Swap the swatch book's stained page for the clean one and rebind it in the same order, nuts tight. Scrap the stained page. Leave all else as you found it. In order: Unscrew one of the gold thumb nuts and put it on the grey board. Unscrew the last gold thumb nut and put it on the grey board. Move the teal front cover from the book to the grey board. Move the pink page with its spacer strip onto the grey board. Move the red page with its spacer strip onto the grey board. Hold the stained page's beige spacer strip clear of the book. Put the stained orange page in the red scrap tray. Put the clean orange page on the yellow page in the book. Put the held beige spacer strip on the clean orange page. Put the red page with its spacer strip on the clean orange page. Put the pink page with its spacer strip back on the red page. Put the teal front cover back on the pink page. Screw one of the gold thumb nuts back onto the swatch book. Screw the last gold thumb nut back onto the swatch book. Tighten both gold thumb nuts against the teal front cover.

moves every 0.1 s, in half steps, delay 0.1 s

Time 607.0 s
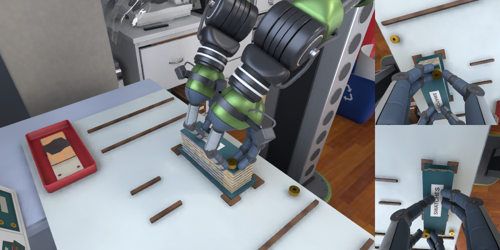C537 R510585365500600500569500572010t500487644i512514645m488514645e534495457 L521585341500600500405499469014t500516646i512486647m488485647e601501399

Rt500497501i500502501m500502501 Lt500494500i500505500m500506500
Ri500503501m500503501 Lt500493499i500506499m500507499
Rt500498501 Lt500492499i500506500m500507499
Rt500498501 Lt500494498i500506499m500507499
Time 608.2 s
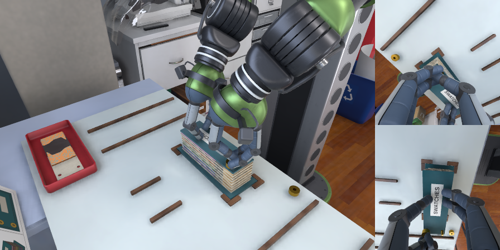C537 R510585365500600500569500572017t500482645i512516646m488516646e534495457 L522584340500600500402500518000t500495638i512503642m488503641e598501395

L501510504500592500500i500501500m500501501
L500508506500592500500t500499500
L500508506500592500500i500502500
L500508506500592500500m500500501
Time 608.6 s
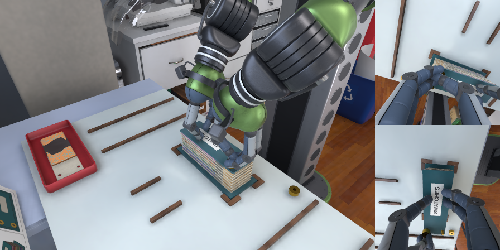C537 R510585365500600500569500572017t500482645i512516646m488517646e534495457 L522584340500600500426500567000t500494638i512503642m488505641e592500388

L500508506500592500500t500499500m500501500
L501508507500592500500i500502499
L501508507500592500500t500500501m500500501
L503508509500586500500t500501502i500501500m500499502
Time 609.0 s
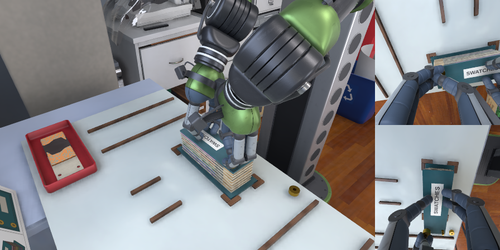C537 R510585365500600500569500572017t500482645i512516646m488517646e534495457 L521584340500600500473500596000t500493638i512504642m488506641e584497381

L503510509501560501500t500502502i500499501m500498502
L503510509501532501500t500505503i500497502m500496503
Lt500508504i500495503m500494503
Lt500506504
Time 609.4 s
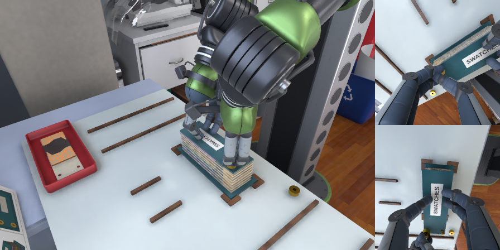C537 R510585365500600500569500572017t500482645i512516646m488517646e534495457 L521583340500600501506499600000t500495641i512503643m488504643e579495377

Lt500503501i500498501m500498501
hold
L500500500t500499499i500502499m500501500
Lt500495497i500505498m500504498
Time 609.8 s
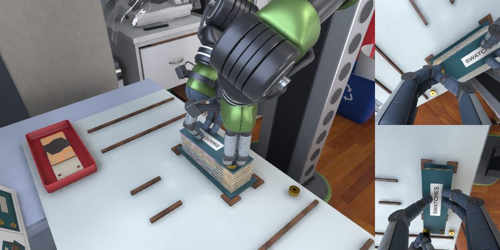C537 R510585365500600500569500572018t500482645i512516646m488517646e534495456 L521583341499600500507500600000t500499642i512500644m488501644e579495378

Lt500494497i500506498m500505498
Lt500497499i500503499m500503499
Lt500501502i500499501m500500501
L500498503t500506503i500495502m500496502
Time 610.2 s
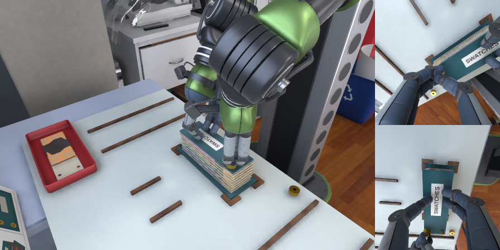C537 R510585365500600500569500572018t500482645i512516646m488517646e534495457 L521583340500600501507499600000t500495640i512504643m488504643e579495378

Lt500507504i500494503m500494503
Lt500510504i500491503m500491503
Lt500517503i500484503m500484503
Lt500521502i500480502m500480502
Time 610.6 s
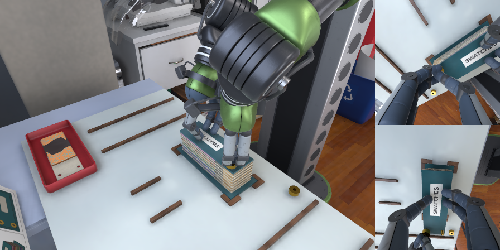C537 R510585365500600500569500572018t500482645i512516646m488517646e534495457 L521582340499600501507499600000t500502644i512498645m488498645e579495378

Lt500519501i500482501m500482501
Lt500513501
Li500495500m500495500
Lt500501500
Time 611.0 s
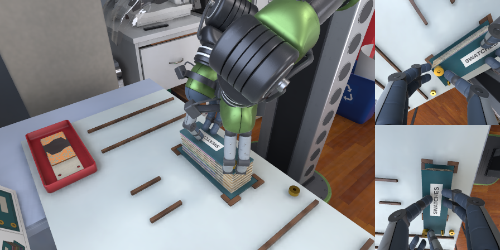C537 R510585365500600500569500572018t500482645i512516646m488517646e534495457 L521583340500600501507499600026t500522645i512479647m488479647e579495378

hold
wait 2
L503508503500464500500
L503516506500428500500
L506516506500402500500
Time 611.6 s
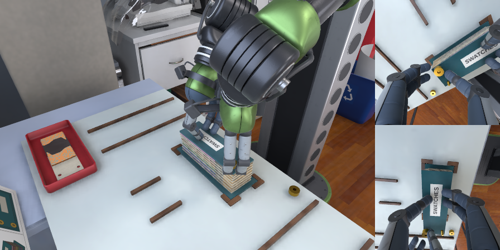C537 R510585365500600500569500572018t500482645i512516646m488517646e534495457 L521583340499600501502499600027t500523645i512478647m488479647e580495378

L504506504500396500500
L503502503500394500500
L500502503499394501500
L500502503499394501500
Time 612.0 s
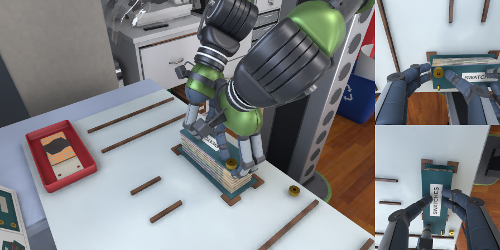C537 R510585365500600500569500572018t500482645i512516646m488517646e534495457 L522585341500600501444499583027t500522645i512478647m488479647e588499384

L501502501499394501500
L501502501499394501500
L500504503499396501500
L500504506497396500500
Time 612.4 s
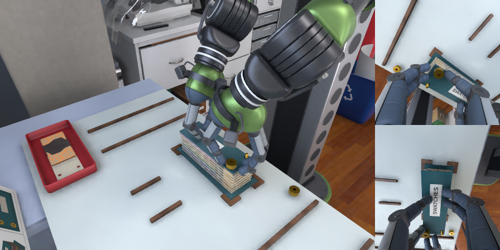C537 R510585365500600500569500572018t500482645i512516646m488517646e534495457 L522585341500600500405500531029t500522645i512478647m488475648e596500393

L501504510500400500500
L500504517501430501500m500507499
L498504510499464501500
hold
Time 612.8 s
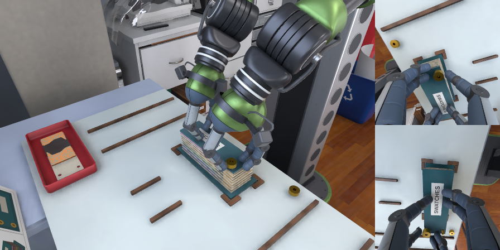C537 R510585365500600500569500572017t500482645i512516646m488517646e534495457 L522585341500600500404500474028t500523645i512478647m488477646e601501398

hold
hold
hold
hold
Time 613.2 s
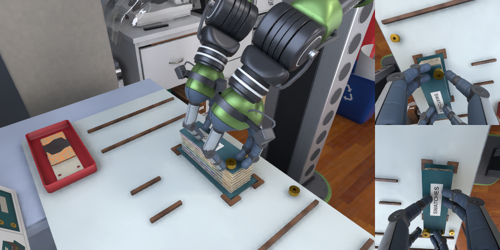C537 R510585365500600500569500572017t500482645i512516646m488517646e534495457 L522585341500600500405500469027t500523645i512478647m488479646e601501399

Lm500500501
hold
hold
hold
Li500501500
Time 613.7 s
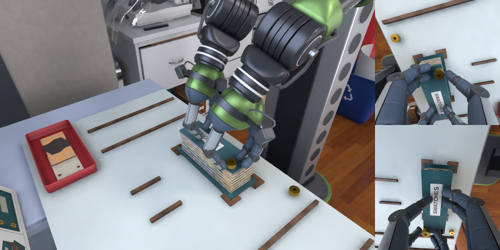C537 R510585365500600500569500572017t500482645i512516646m488516646e534495457 L522585341500600500405500469027t500523645i512478647m488478646e601501399

Lt500496500i500505500m500504500
Lm500505500
Lt500496500i500505500
Lt500495500i500506500m500504501
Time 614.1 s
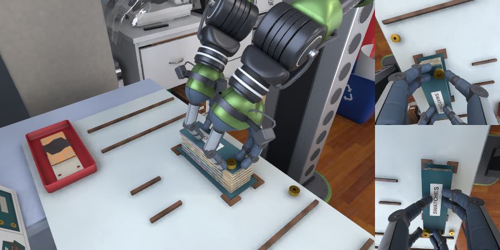C537 R510585365500600500569500572018t500482645i512516646m488517646e534495456 L522585341500600500405500469022t500521645i512481647m488481646e601501399

Lt500495500i500506500m500504501
Lt500495500i500506500m500504501
Lt500495500i500506499m500505500
Lt500494500i500506500m500505500
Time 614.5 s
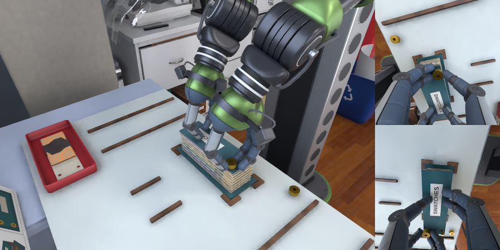C537 R510585365500600500569500572018t500482645i512516646m488517646e534495457 L522585341500600499405500469014t500517646i512486647m488485647e601501398

Lt500493500i500506500m500506500
Lt500493499i500505500m500505500
Lt500492499i500506500m500506500
Lt500495498i500502499m500502499
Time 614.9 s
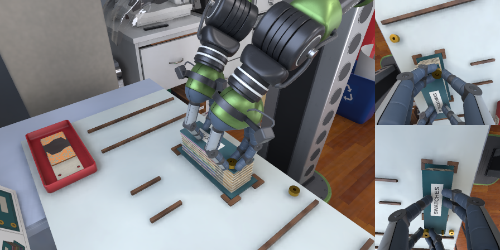C537 R510585365500600500569500572017t500482645i512516646m488517646e534495457 L521585341500600499405499469007t500514647i512491647m488490647e601501399

L506508503501520499500t500489496i500507497m500507497
L506510503501550499500t500483493i500512495m500512495
L504508504500576500500t500480491i500514494m500514494
L504510504500588500500
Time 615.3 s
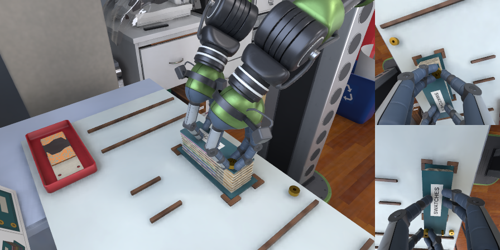C537 R510585365500600500569500572017t500482645i512516646m488517646e534495456 L521585341500600499402500480003t500513646i512493647m488492646e601501398

L506508503500592500500
L508508503501592499500
L507506502501592499500
L510504496501592499500t500486494i500498501
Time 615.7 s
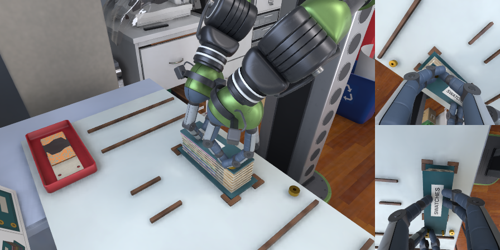C537 R510585365500600499569500572018t500482645i512516646m488517646e534495457 L520585342499600499406500533000t500508644i512507641m488494645e596501393

R501500499 L503500497500476500500m500504499
hold
L507500499
Lt500493497i500498501
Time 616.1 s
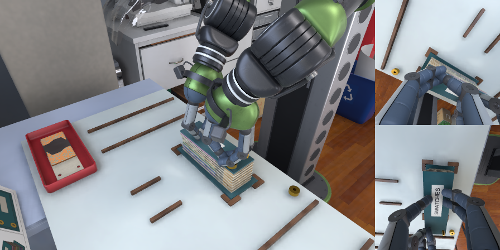C537 R510585365500600500569500572018t500482645i512516646m488517646e534495457 L519585342500600500408500540000t500502642i512507641m488505641e595500392

Lt500494498i500499501m500500501
Rt500499500i500502500m500501500
Li500499500m500499500
Lt500494498i500499500m500499500
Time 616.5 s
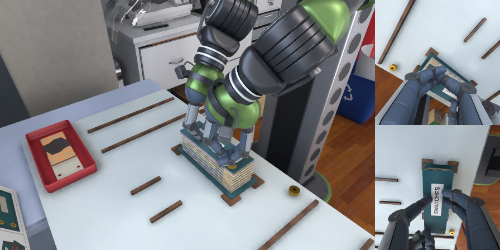C537 R510585365500600500569500572018t500482645i512517646m488517646e534495456 L519584342498600499407499536000t500499641i512508641m488506642e596500393

Ri500501501 Lt500494498i500500501m500499500
Rt500500501 Li500499501
Li500499501m500499501
Lt500494497i500499500
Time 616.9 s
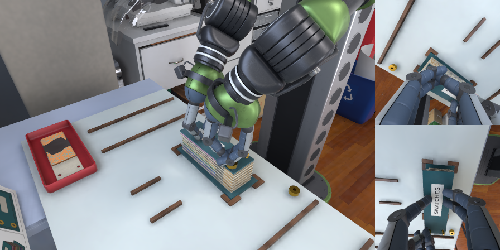C537 R510585365500600500569500572020t500481645i512518646m488517646e534495457 L519584342498600499407498536000t500498641i512509641m488508641e596500393

Li500499500m500499500
Lt500494497m500499500
Lt500494498
hold
L517506500m500498501
L517504500t500494497i500499501
L516500502m500499501
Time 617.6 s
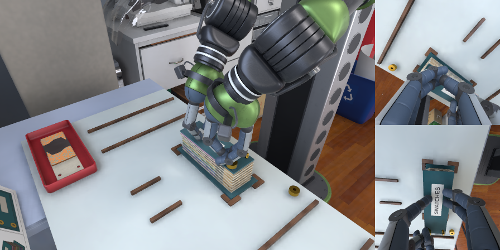C537 R510585365500600500569500572019t500481646i512518647m488517646e534495457 L519584342498600499407498536000t500497641i512511640m488509641e596500393

L516500502
Rt500499500 L514498500
L516498499
L508496500t500511506i500485506m500487506
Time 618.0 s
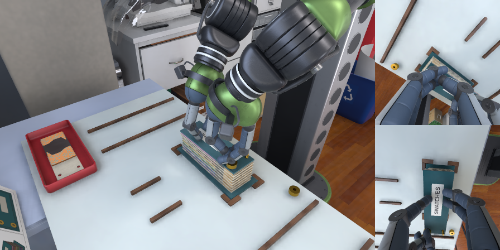C537 R510585365500600500569500572019t500481646i512518647m488517646e534495457 L520583342499600500407500536000t500493639i512510641m488509641e596501393

hold
Lm500489504
L497502503500500500500
Lt500502501i500498501m500498501
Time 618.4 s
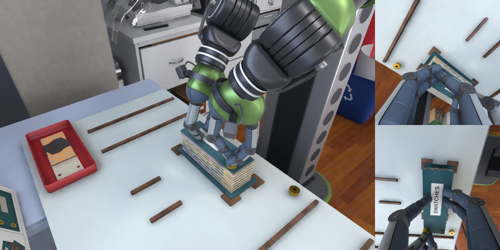C537 R510585365500600500569500572020t500481646i512518647m488517646e534495456 L521582342499600499407500536000t500503644i512498646m488498646e596501393

Lt500496498i500503499m500503499
Lt500494497i500505498m500505498
Lt500501499i500499499m500499499
Lt500513502i500487501m500487501
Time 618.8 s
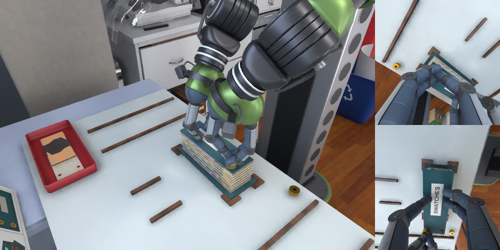C537 R510585365500600500569500572020t500481646i512518647m488517646e534495456 L520582342499600499407499536000t500501643i512499645m488499645e596501393

Lt500522503i500480502m500480502
Lt500520503i500481502m500481502
Lt500512500i500486501m500486501
Lm500494500
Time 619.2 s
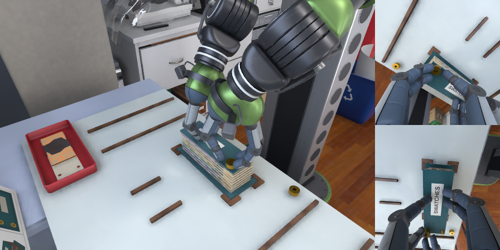C537 R510585365500600500569500572020t500481646i512518647m488517646e534495456 L521583342499600500407500536022t500521646i512482647m488481647e596501393

Lt500501500i500498500m500498500
hold
L501498501
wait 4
L499500501
hold
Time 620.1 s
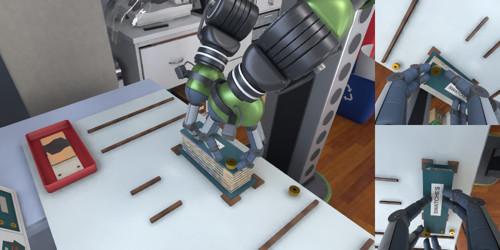C537 R510585365500600500569500572020t500481646i512518647m488517646e534495456 L521583342499600500407499536028t500523646i512478647m488478647e596501393

hold
L500498503
hold
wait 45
L501498501500494500500
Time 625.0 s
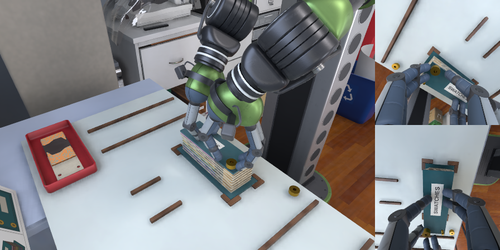C537 R510585365500600500569500572020t500481646i512518647m488517646e534495456 L520583342499600500407499536028t500523646i512478647m488478647e596501393

L501500501500488500500
L501500501500480500500
L501500501500474500500
L503500500500468500500
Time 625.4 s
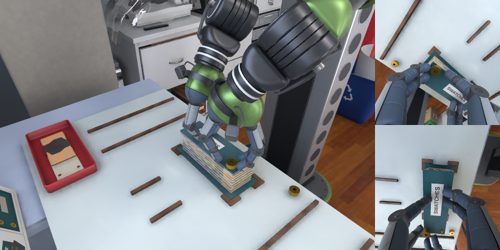C537 R510585365500600500569500572020t500481646i512518647m488517646e534495456 L520583342499600500404499528028t500523646i512478647m488478647e597501394

L503500500499464499500
R501502501 L503500500499462499500
L501500501500462497500
L503500500501462499500
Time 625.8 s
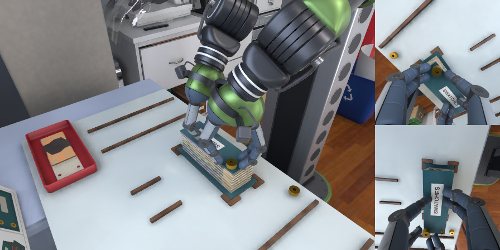C537 R510585365500600500569500572020t500481646i512518647m488517646e534495456 L521584341500600500400500506028t500523646i512478647m488478647e599501396

L501500499500462500500
R500502503 L503500500499464499500
L501500501499468499500
L501500501499474499500
